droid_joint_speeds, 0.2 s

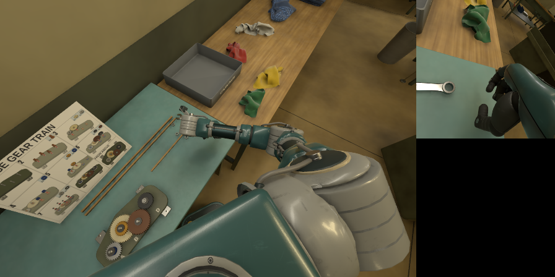R joints 26 33 -59 98 13 -112 133, 432 -202 918, 0 0 -100, 8 -100 0, 13, tips 17 27 106, 18 67 107, 7 44 75, -10 40 66, -21 39 59. Torso joints 913. Base. Camera 109 -31 1614, 40 -19 -90, -43 -90 0

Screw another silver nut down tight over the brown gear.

[0.37, -0.44, -0.23, -0.63, -0.14, 0.31, -0.50, 0.86, 0.000, 0.000, 0.000, 0.000, 0.000, 0.000, 0.000, 0.000, 0.000, 0.000, 0.000, 0.000, 0.000, 0.000, 0.000, 0.000, 0.000, 0.000, 0.00]
